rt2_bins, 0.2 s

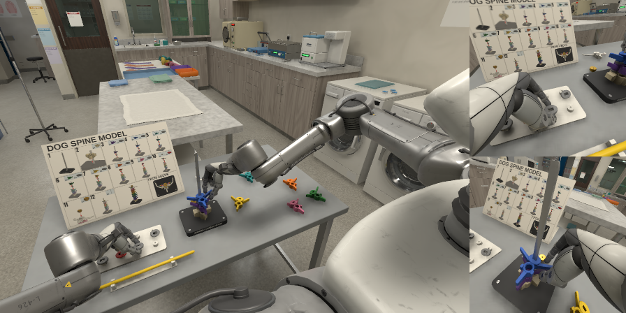R 639 93 863, -2 36 -93, 98 18 5, 9, tips 15 32 134, 17 69 135, 7 47 79, -11 43 71. L 581 354 790, 2 -50 -87, -100 -4 0, 9, tips 16 -33 135, 17 -69 136, 7 -47 76, -11 -45 67. Base. Camera 21 287 1394, 77 -37 -51, -43 -90 0

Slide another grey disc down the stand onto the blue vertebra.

0 128 128 128 128 128 128 232 128 128 128 128 128 128 128 128 128 128 128 128 128 128 137 128 128 128 255 128 128 128 128 128 128 128 128 128 128 128 128 128 128 128
